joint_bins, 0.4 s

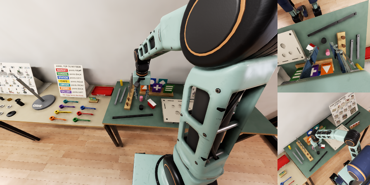R joints -18 13 3 111 -1 56 22, 424 148 150, -1 -1 -100, 0 100 -1, 51. Torso joints 280. Base. Camera 1 140 618, 70 4 -72, 6 -100 0

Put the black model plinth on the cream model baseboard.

127 151 127 143 126 90 130 95 128 128 128 128
